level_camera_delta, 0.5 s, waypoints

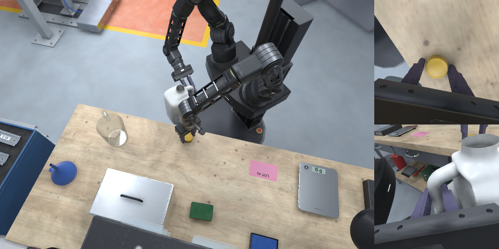R 29 1071 752, 46 44 -77, -86 0 -51, 24. L 3 1064 485, 0 100 1, -81 0 -58, 52. Camera 1983, 0 89 46, 100 0 0

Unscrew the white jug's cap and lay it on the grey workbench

R499496501499501502476 L500499500500500500520
